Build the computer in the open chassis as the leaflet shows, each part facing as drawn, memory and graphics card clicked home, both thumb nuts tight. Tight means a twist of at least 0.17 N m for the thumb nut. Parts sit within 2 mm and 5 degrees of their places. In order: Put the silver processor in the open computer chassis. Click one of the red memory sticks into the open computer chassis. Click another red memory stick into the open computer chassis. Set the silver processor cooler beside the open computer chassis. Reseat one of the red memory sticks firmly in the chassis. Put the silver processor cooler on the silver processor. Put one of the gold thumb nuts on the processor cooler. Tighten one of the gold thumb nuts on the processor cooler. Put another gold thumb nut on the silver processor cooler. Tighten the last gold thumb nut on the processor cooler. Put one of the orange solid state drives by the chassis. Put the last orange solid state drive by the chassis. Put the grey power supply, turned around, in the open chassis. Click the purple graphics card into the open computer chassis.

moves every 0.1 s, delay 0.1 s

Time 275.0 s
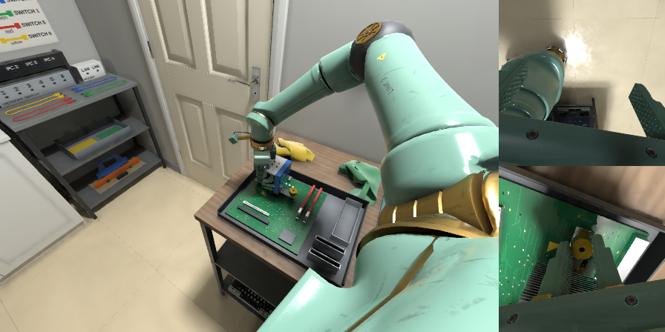C542 R507624379499600501509500600022e554520349 L376586172499600500432499573110e425505125 E457543

R501499500500556500500
R501499499500556500500
R501499499500556499500
R501499499500555499500e497498500
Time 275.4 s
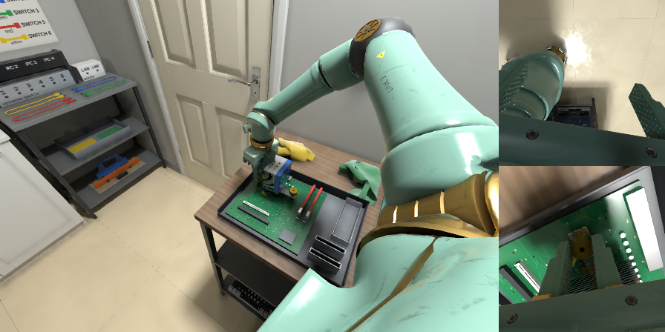C542 R508624379500600501578500562022e553519349 L377586172499600500432499573110e425505125 E457543

R501499499500556500500
R501499499500555500500
R501499499500555500500
R500499499500555500500
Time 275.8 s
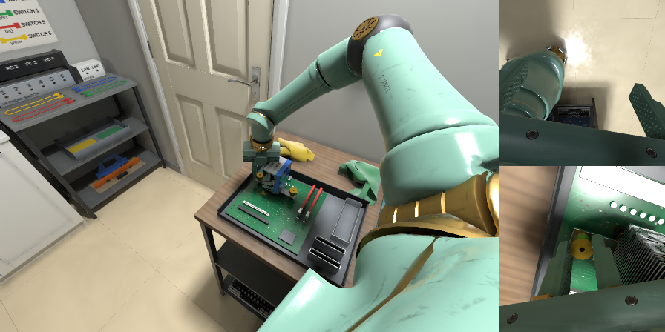C542 R508624380501600501599500487022e551518349 L377586172499600500432499573110e425505125 E457543

R500499499500557500500e496498500
R500499499500556500500
R500499499500555500500
R500499499500556501500
